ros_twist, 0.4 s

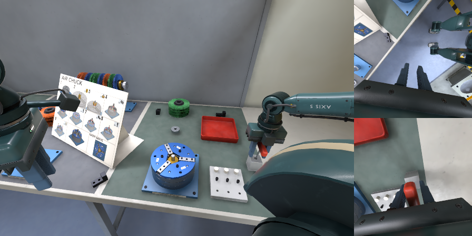R 253 -542 74, -3 4 -100, -70 -71 -1, 34. L 399 31 259, 0 0 -100, -96 27 0, 22. Base. Head -37 34. Camera 100 -53 521, 66 -50 -57, -60 -80 0

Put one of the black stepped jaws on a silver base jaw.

right_twist: {linear: {x: 0.000, y: 0.000, z: 0.048}, angular: {x: 0.00, y: 0.00, z: 0.00}}
right_gripper: {position: 0.034}
left_twist: {linear: {x: 0.000, y: 0.000, z: 0.000}, angular: {x: 0.00, y: 0.00, z: 0.00}}
left_gripper: {position: 0.022}
cmd_vel: {linear: {x: 0.000, y: 0.000}, angular: {z: 0.000}}
head: {pan: 0.00, tilt: 0.00}
